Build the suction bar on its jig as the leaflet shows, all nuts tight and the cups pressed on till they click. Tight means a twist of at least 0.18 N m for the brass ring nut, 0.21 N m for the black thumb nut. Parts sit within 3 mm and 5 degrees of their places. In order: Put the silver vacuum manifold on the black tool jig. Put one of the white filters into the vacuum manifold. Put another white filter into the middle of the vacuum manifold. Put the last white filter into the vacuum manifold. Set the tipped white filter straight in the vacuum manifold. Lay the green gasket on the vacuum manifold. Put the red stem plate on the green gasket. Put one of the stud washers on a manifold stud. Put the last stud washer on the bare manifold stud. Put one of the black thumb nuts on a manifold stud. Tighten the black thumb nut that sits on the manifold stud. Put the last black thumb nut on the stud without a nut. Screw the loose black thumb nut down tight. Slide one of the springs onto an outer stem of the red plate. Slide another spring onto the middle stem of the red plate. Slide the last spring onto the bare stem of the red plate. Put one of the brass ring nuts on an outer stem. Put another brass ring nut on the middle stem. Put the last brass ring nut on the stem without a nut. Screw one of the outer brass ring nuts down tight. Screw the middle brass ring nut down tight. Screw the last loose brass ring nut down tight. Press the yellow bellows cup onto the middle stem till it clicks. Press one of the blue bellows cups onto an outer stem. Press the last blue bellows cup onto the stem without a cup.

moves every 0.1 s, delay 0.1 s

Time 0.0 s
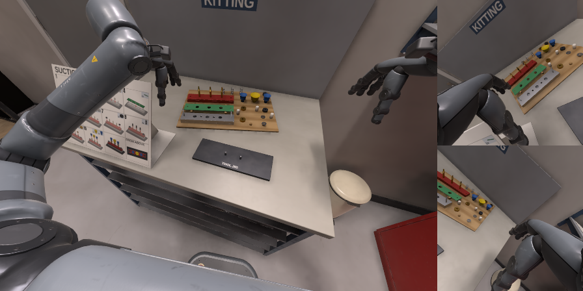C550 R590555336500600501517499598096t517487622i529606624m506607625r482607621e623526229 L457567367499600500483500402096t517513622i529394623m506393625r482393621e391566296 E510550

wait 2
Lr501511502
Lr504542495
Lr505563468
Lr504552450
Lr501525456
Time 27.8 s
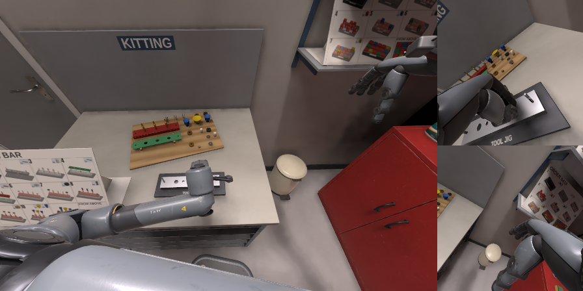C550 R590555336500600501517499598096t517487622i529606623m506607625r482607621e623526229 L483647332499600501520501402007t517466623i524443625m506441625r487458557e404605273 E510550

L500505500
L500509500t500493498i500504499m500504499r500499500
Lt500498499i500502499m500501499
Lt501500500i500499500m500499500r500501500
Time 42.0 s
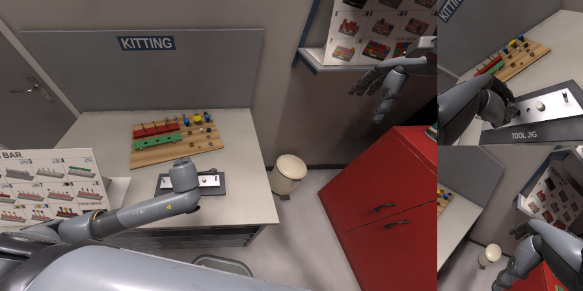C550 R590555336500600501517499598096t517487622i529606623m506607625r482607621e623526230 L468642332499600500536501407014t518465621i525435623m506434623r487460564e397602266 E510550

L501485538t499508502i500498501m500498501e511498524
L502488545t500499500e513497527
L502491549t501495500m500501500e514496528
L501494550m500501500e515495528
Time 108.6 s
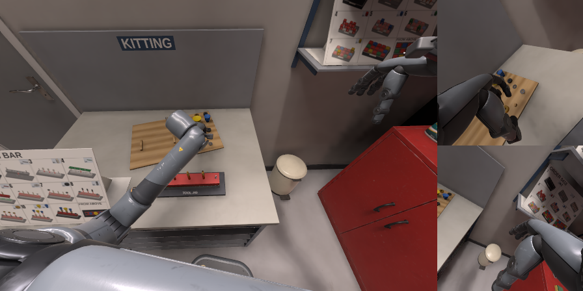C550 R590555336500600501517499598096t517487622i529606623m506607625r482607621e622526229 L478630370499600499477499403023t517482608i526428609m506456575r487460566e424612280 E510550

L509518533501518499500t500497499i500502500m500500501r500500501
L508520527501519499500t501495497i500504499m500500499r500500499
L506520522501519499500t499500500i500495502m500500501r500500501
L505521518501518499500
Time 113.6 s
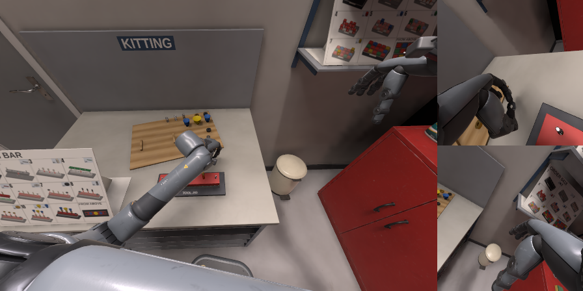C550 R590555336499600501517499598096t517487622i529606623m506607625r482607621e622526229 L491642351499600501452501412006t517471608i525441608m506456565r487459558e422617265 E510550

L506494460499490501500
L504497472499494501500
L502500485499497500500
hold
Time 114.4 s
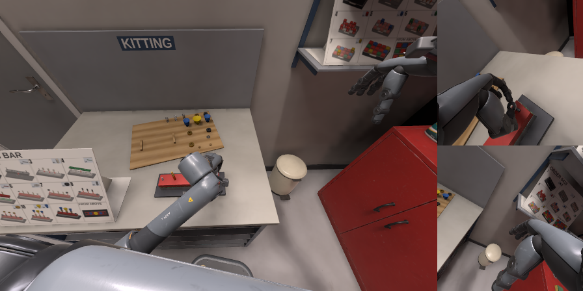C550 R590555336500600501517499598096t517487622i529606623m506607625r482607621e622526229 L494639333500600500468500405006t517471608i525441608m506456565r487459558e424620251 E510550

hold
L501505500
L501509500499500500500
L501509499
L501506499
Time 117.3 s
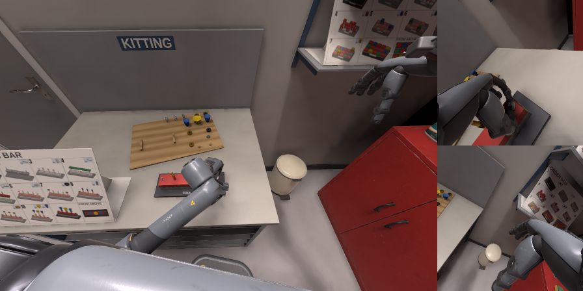C550 R590555336500600501517499598096t517487622i529606623m506607625r482607621e623526229 L494647333500600499467499405011t517475607i525437609m506456565r487459558e423619250 E510550

Lm500500506r500501506
Lm500500505r500500504
hold
hold
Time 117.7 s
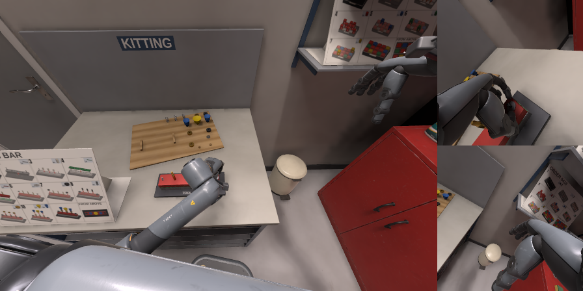C550 R590555336500600501517499598096t517487622i529606623m506607625r482607621e623526229 L494647333500600499468499405014t517476607i526433609m506456573r487460565e423619250 E510550

L500488499r500500501
L500477501501500500500t500502500i500497500
L499477507
L497482516
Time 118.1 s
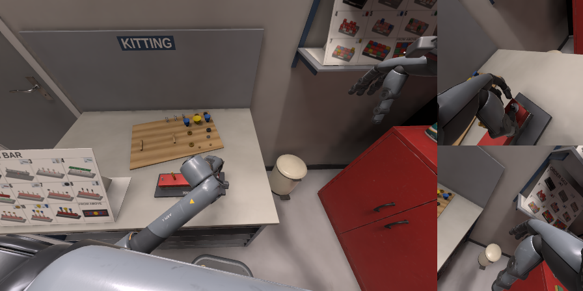C550 R590555336500600501517499598096t517487622i529606623m506607625r482607621e623526229 L494641333500600500468500405016t517476607i526431609m506456574r487460567e424619253 E510550

L495485530500501500500
L493487544500502500500
L491492551500503500500
L490497553500503500500
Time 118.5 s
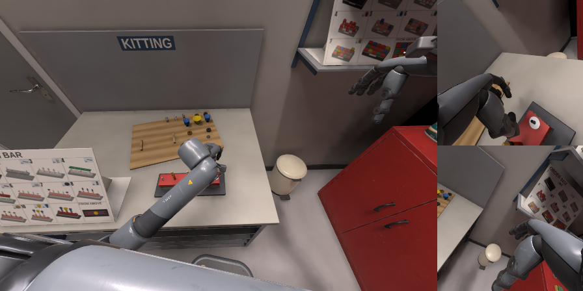C550 R590555336500600501517499598096t517487622i529606623m506607625r482607621e623526230 L492635346499600500466500406018t517477607i526430609m506456574r487460567e426619262 E510550

L489501554500505500500
L490503554501506500500
L490506554501507500500
L489509554501509500500
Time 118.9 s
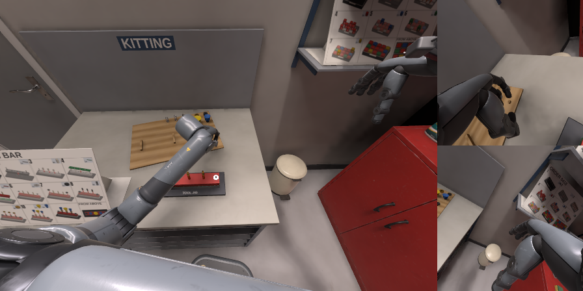C550 R590555336500600501517499598096t517487622i529606623m506607625r482607621e623526229 L487635372499600499458499409018t517477607i526430609m506456574r487460567e428612282 E510550

L490513553501512499500
L491517551501514499500
L491521545501516500500
L492524538501517500500
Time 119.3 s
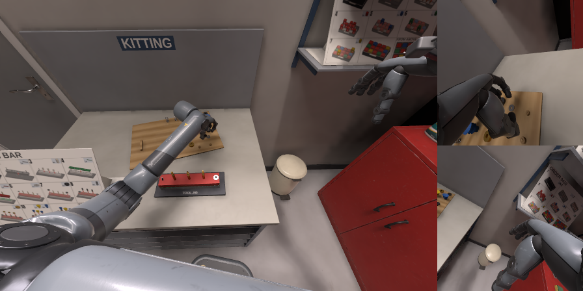C550 R590555336500600501517499598096t517487622i529606623m506607625r482607621e623526229 L483641394499600499442499419018t517477607i526430609m506456574r487460567e430602298 E510550

L494524526501516500500
L497521515502513500500
L498513506501507500500
hold
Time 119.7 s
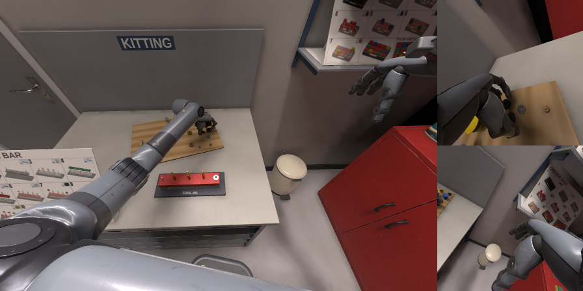C550 R590555336500600501517499598096t517487622i529606623m506607625r482607621e622526229 L481650404499600500427499432018t517477607i526430609m506456574r487460567e435595305 E510550

L499500499501500500500
L499501499
hold
hold
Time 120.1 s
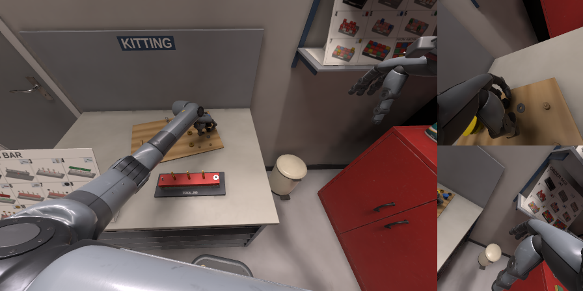C550 R590555336500600501517499598096t517487622i529606623m506607625r482607621e623526229 L480651404499600500426499433018t517477607i526430609m506456574r487460567e435595306 E510550

hold
L503509497
L505517495
L504518497
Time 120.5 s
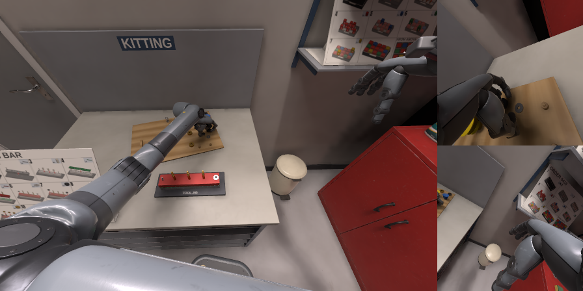C550 R590555336500600501517499598096t517487622i529606623m506607625r482607621e623526229 L481654404499600500426499433018t517477607i526430609m506456574r487460567e435595305 E510550

L502514499
L501508500
L499503500
hold
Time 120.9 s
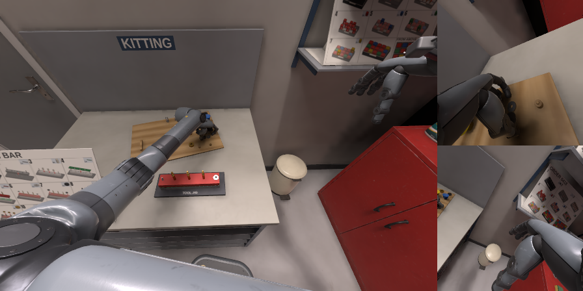C550 R590555336500600501517499598096t517487622i529606623m506607625r482607621e622526229 L482659403499600500426499433018t517477607i526430609m506456574r487460567e437596305 E510550

Lt500497500i500502500
Lt500495500i499505500
hold
Li499504500
Li499504500
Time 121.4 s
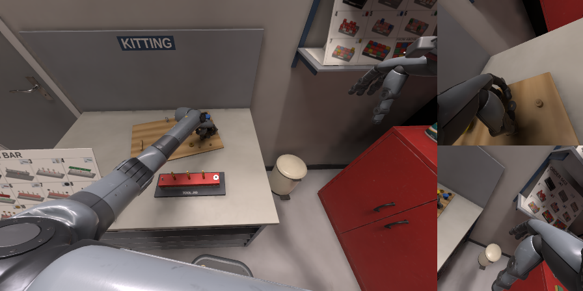C550 R590555336500600501517499598096t517487622i529606623m506607625r482607621e623526229 L482659403499600500426499433011t517473607i526435608m506456574r487460567e437596305 E510550

Lt500499500i499504500
Lt500498500i499504500
Lt500497500i499504500
Lt500497500i499504500
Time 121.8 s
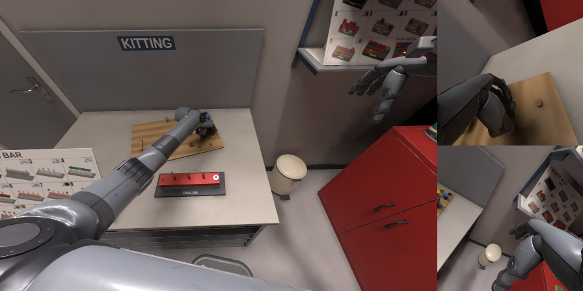C550 R590555336500600501517499598096t517487622i529606623m506607625r482607621e623526229 L482659403499600500426499433007t517471607i525439608m506456574r487460567e437596305 E510550

Lt500501500i500501500
Lt501498499i500502499m500500499r500500498
Lt501497498i500503498m500500497r500500497
Lt501496499
Li500504499m500500497r500500497
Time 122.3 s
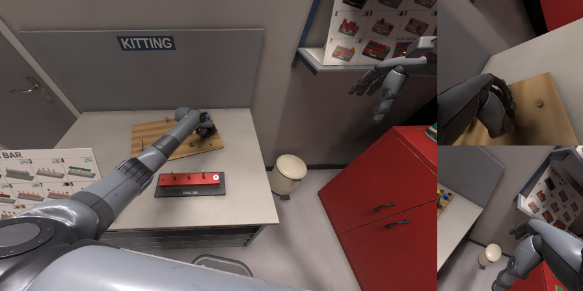C550 R590555336500600501517499598096t517487622i529606623m506607625r482607621e623526229 L482659403499600500426499433007t517471607i525439609m506456573r487460564e437596305 E510550

Lt500496499m500500497r500500497
Li500504498m500500497
Lm500500497r500500497
L500500500
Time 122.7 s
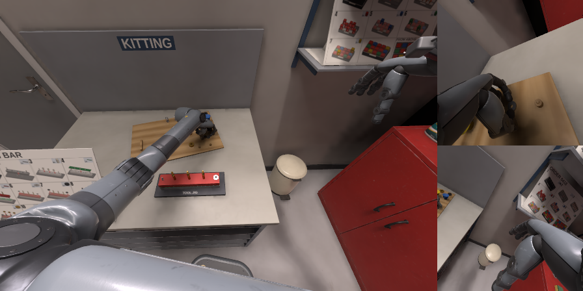C550 R590555336500600501517499598096t517487622i529606623m506607625r482607621e622526230 L482659403499600500426499433007t517471608i525440609m506456569r487460561e437596305 E510550

L500497500m500500497r500499498
L500493500
L500490500
L500488499m500499499r500499499
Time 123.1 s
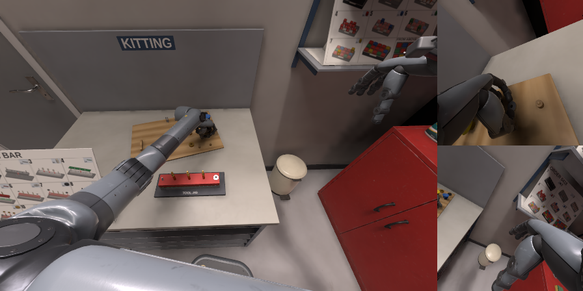C550 R590555336500600501517499598096t517487622i529606623m506607625r482607621e623526229 L482657403499600500426499433007t517471608i525440609m506456566r487459559e437596305 E510550

L497487493
L492486486
L485483476
L480480468
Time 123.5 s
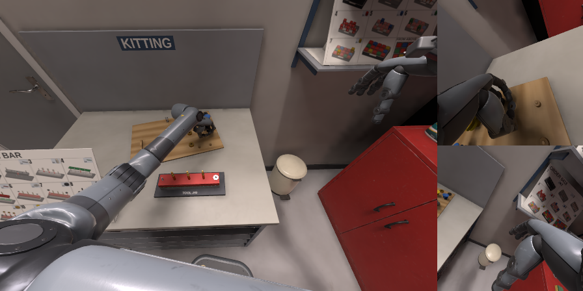C550 R590555336499600501517499598096t517487622i529606623m506607625r482607621e622526229 L479651399499600501426499433007t517471608i525440609m506455565r487458558e432598302 E510550

L476481462
L474483458
L474485457499499500500
L474488457
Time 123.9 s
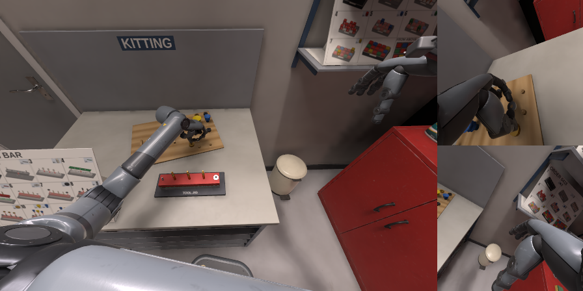C550 R590555336499600501517499598096t517487622i529606623m506607625r482607621e623526229 L469643382499600501426500433007t517471608i525440609m506455565r487458558e417605288 E510550

L474490456499499499500
L473492455499498500500
L472493455499497500500
L473495456499497500500
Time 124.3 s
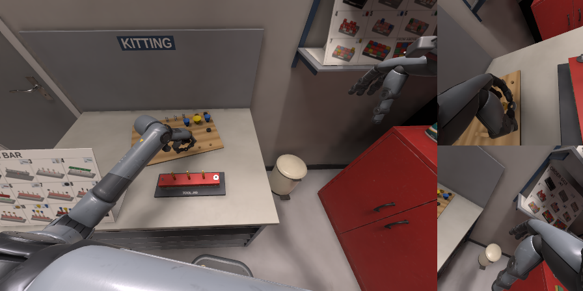C550 R590555336499600501517499598096t517487622i529606623m506607625r482607621e623526229 L458638363499600501428500431007t517471608i525440609m506455565r487458558e405607270 E510550

L473497456499497500500
L473499456499496500500
L474501457499495500500
L475503460499494500500
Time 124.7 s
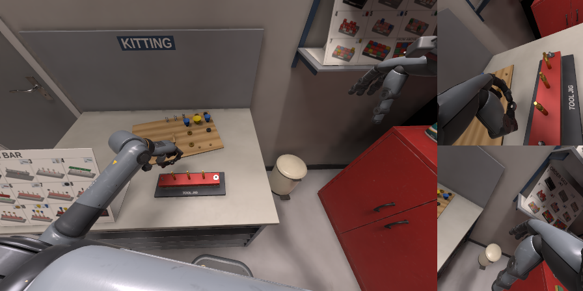C550 R590555336499600501517499598096t517487622i529606623m506607625r482607621e623526229 L447637343500600501432500427007t517471608i525440609m506455565r487458558e396605248 E510550

L480504469499495500500
L486505478499496500500
L493504489499497500500
L498502497
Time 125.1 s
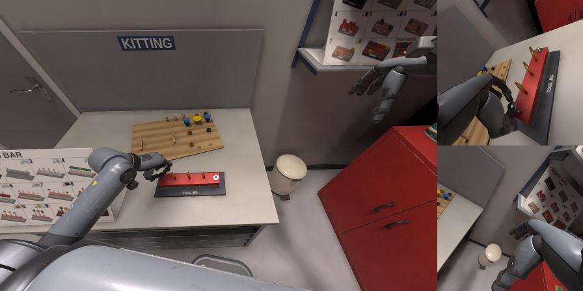C550 R590555336500600501517499598096t517487622i529606623m506607625r482607621e623526230 L439639331500600500437500422007t517471608i525440609m506455565r487458558e395601231 E510550

hold
hold
hold
hold
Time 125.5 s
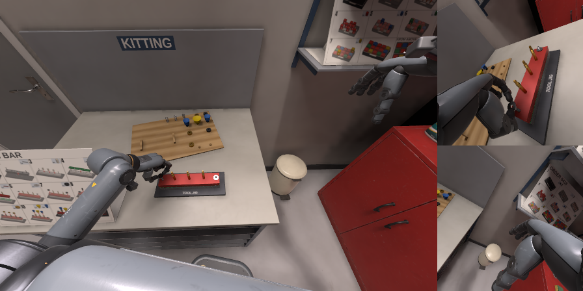C550 R590555336500600501517499598096t517487622i529606623m506607625r482607621e623526229 L439639331500600500438500422007t517471608i525440609m506455565r487458558e395601229 E510550

hold
hold
L500505500
L501509499499500500500
L500509498
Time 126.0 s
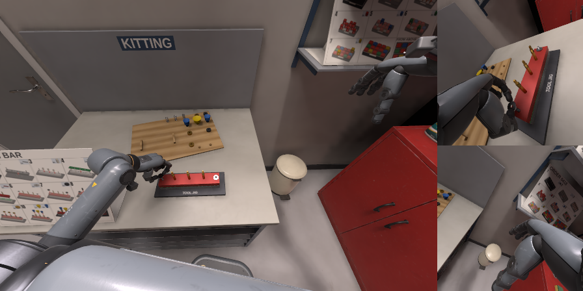C550 R590555336500600501517499598096t517487622i529606623m506607625r482607621e623526229 L439640331500600500438500422007t517471608i525440609m506455565r487458558e395601229 E510550

L500506498
L500503499
L501501501
L500501502
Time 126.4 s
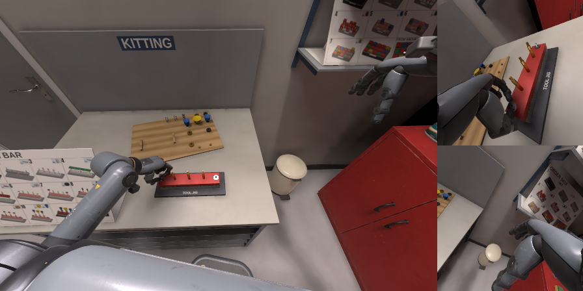C550 R590555336500600501517499598096t517487622i529606623m506607625r482607621e623526229 L439643330500600499438499422007t517471608i525440609m506455565r487458558e395602229 E510550

L499501502
hold
L499501499
L500501499
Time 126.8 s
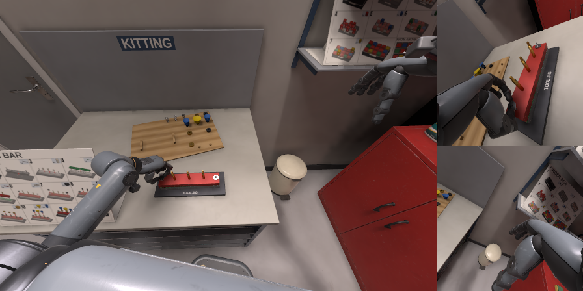C550 R590555336500600501517499598096t517487622i529606623m506607625r482607621e622526229 L439643331500600499438499422007t517471608i525440609m506455565r487458558e395602229 E510550

L500502499
hold
hold
L500500499
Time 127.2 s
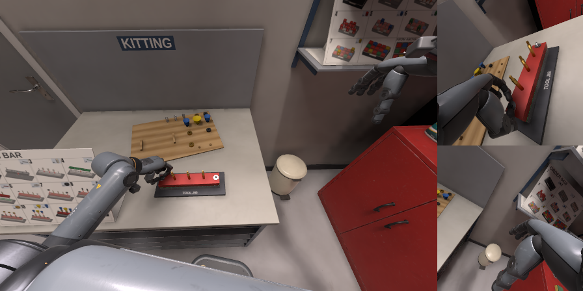C550 R590555336500600501517499598096t517487622i529606623m506607625r482607621e622526229 L439643331500600499438499422007t517471608i525439609m506455565r487458558e395602229 E510550

hold
L500501499
L500505499
L500509499
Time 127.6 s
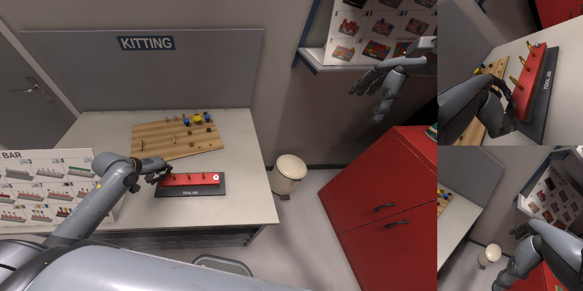C550 R590555336500600501517499598096t517487622i529606623m506607625r482607621e623526229 L439643331500600499438499422007t517471608i525439609m506455565r487458558e395602229 E510550

L500508499
L500506500t502497499i500503499
Lt501499500i500501500
Lt500501500i500499500
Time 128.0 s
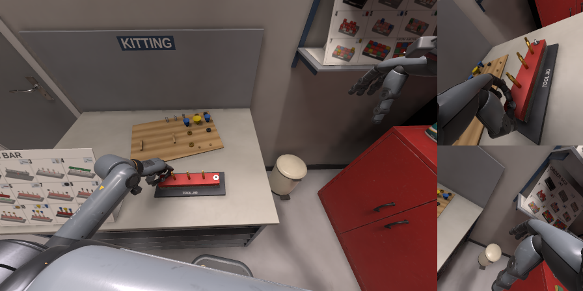C550 R590555336500600501517499598096t517487622i529606623m506607625r482607621e623526229 L439647331500600499438499422007t517471608i525439609m506455565r487458558e396602229 E510550

Lt499502500i500498500
Lt499503500i500498500
L500500500t499503500i500497500
Lt500505501i500495500
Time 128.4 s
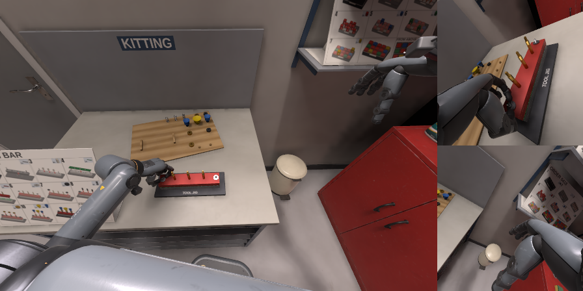C550 R590555336500600501517499598096t517487622i529606623m506607625r482607621e622526229 L439647331500600499438499422009t517472607i525438609m506455565r487458558e396602229 E510550

Lt500504500
hold
hold
Lt500499500
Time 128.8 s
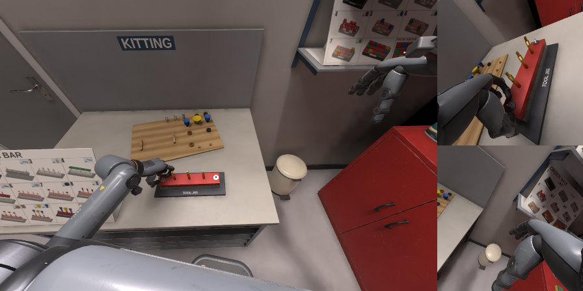C550 R590555336500600501517499598096t517487622i529606623m506607625r482607621e623526229 L439647331500600499438499422015t516476608i526433609m506455565r487458558e396602229 E510550

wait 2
L500494500
L500489500
L500486500m500501504r500501504
L500487499t501500500m500500506r500501505
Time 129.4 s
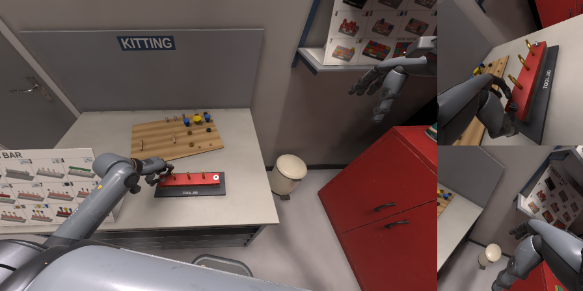C550 R590555336500600501517499598096t517487622i529606623m506607625r482607621e623526229 L439644331500600499438499422015t516476608i526433609m506455565r487458558e396602229 E510550

L500492500m500500506r500501506
Lm500500506r500501505
hold
hold
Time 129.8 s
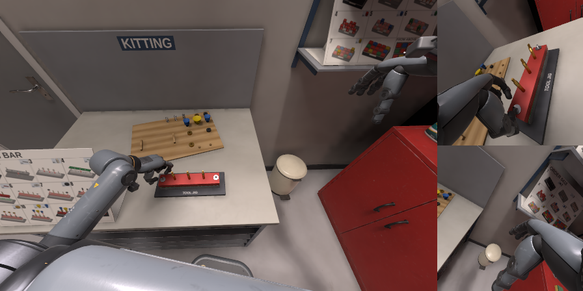C550 R590555336500600501517499598096t517487622i529606623m506607625r482607621e623526229 L439641331500600499438499422014t517475608i526433609m506456573r487460565e395601229 E510550

Lt500500501i500498502m500500501
Lt500506508i501491510m500499512
Lt499519515i502476516m500485535
Lt500530513i503469512m500463546
Lt500529506i502475504m500442536
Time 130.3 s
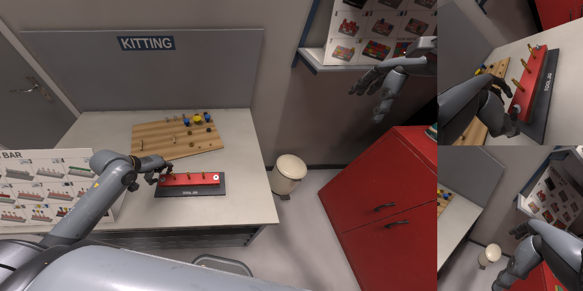C550 R590555336500600501517499598096t517487622i529606623m506607625r482607621e623526229 L439641331500600499438499422037t517487620i527415623m506451599r487460566e395601229 E510550

Lm500456516
Li501494499m500473502
Lt500504499i500496499m500488499
hold
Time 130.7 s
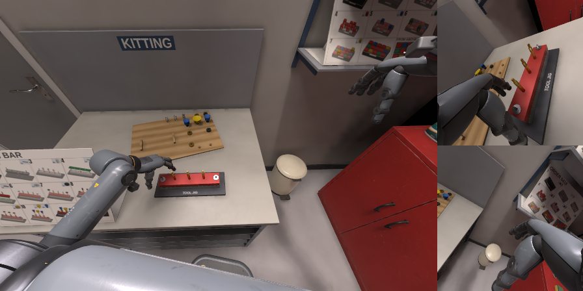C550 R590555336500600501517499598096t517487622i529606623m506607625r482607621e623526229 L439641331500600499438499422096t517510622i529396624m506400625r487460566e395601229 E510550

hold
hold
hold
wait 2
L500494499e502501499
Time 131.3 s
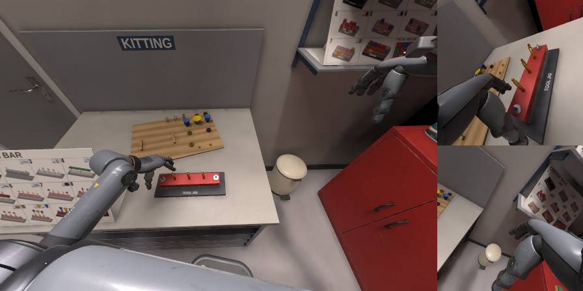C550 R590555336500600501517499598096t517487622i529606623m506607625r482607621e623526229 L439641331500600499438499422096t517512622i529397624m506393624r487460566e395601229 E510550

L500488500501500500500t500490502i500501500m500503500
L503486506t500485502i499507500m500509500
L507486514t500482502i499510500m500512500
L513486527t500486500i499509499m500512500
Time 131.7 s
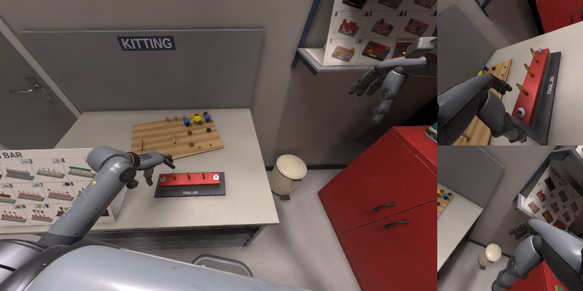C550 R590555336500600501517499598096t517487622i529606623m506607625r482607621e623526230 L440636333500600500438500422084t517502623i528403626m506399624r487460566e395602231 E510550

L518488538t500488500i499509499m500512500
L521491544500499500500t500487500i499511500m500512500
L523494546500498500500i499512500m500512500
L523496546501498500500i499511500m500512500
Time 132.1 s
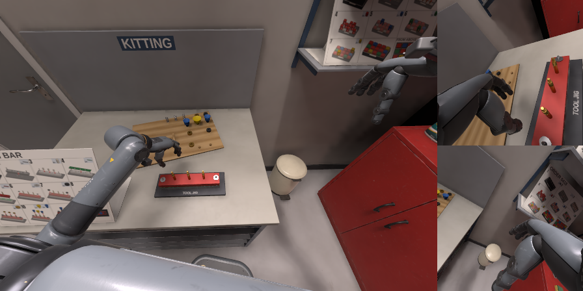C550 R590555336500600501517499598096t517487622i529606623m506607625r482607621e623526229 L448632349500600499439499421054t517486624i527416625m506414624r487460566e396605249 E510550

L523498546501498500500i500505500m500505500e521505548
L523500546501497500500i500504500m500505500
L524501547501496500500t500498500m500501500
L524503547501496500500t501489498i500506499m500506499r500499498
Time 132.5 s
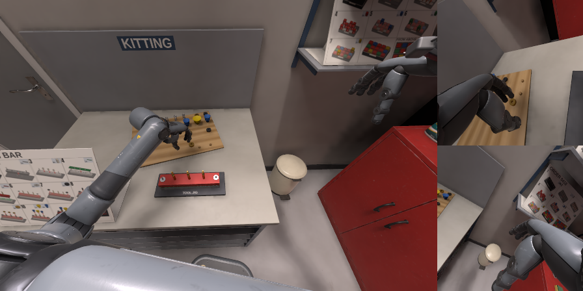C550 R590555336500600501517499598096t517487622i529606623m506607625r482607621e623526229 L458631369499600499442499419041t517482624i526424625m506423625r487460566e404606271 E510550

L523505546501496500500t500498500i500502500m500501500r500500501
L523506546501495500500t500502500i500499500r500500501
L523508545501494500500
L523511545501493500500
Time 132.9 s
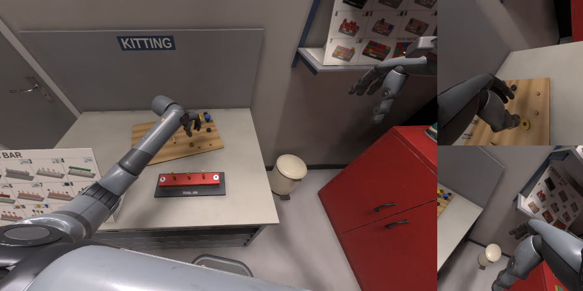C550 R590555336500600501517499598096t517487622i529606623m506607625r482607621e623526229 L468633390499600499448498415037t517479623i526426625m506425624r487460567e416603289 E510550

L522513545501492500500t500502500
L521517542501491500500
L519521536502490500500
L514522526502490500500
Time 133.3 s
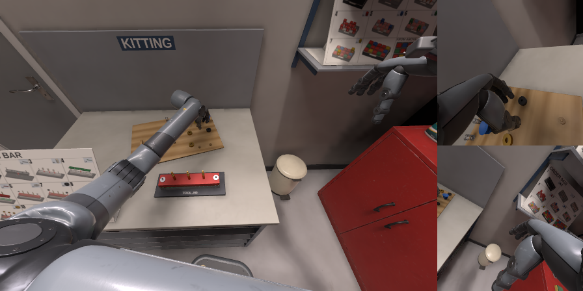C550 R590555336500600501517499598096t517487622i529606623m506607625r482607621e622526229 L477639409498600499458498409040t517481624i526425625m506425624r487460567e432596303 E510550

L508519515501491500500
L503512506
L501505501501498500500
hold
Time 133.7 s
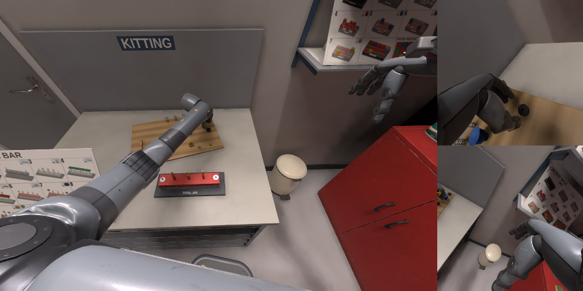C550 R590555336500600501517499598096t517487622i529606623m506607625r482607621e622526229 L480645415498600499468499405040t517482624i526425625m506425624r487460567e442592308 E510550

hold
hold
hold
L506508498501500499500
L511515496
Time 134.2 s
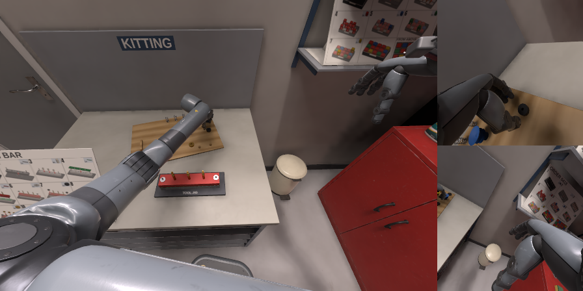C550 R590555336500600501517499598096t517487622i529606623m506607625r482607621e622526229 L480645415498600500468499405040t517482624i526425625m506425624r487460567e442593308 E510550

L509516496
L504512499
L500511500
L500510500
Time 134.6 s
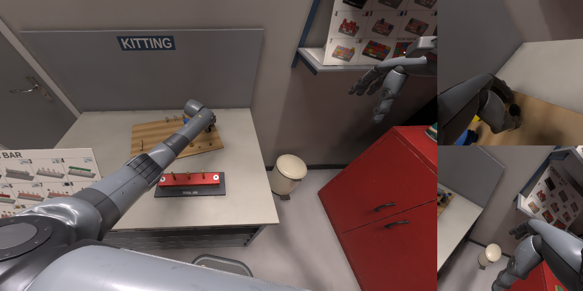C550 R590555336500600501517499598096t517487622i529606623m506607625r482607621e622526229 L483651414499600501468500405040t517482624i526425625m506425624r487460567e444594307 E510550

L499507499
hold
hold
L500501500t500497500i500502500m500503500
